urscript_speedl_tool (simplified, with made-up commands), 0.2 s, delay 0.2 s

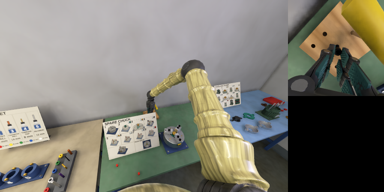R 69 760 789, 0 100 -1, 73 0 -69, 15. Base. Camera 835, 0 57 82, 100 0 0

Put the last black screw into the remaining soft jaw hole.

speedl(in_tool([-0.004, 0.069, -0.274, 0.00, -0.03, 0.32]), a=5)
rq_move(255)
set_base([0.000, 0.000, 0.00])
